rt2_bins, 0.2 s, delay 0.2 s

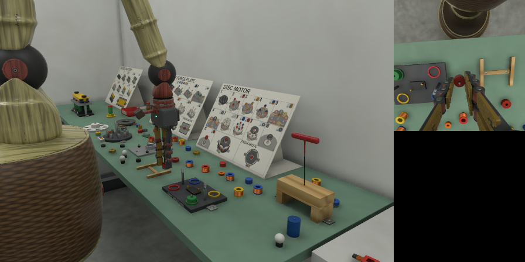R 403 -36 79, 0 2 -100, -11 99 1, 24. Base. Camera 98 -934 449, 40 87 -28, 91 -42 -1

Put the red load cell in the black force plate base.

0 127 113 122 127 129 129 255 128 128 128
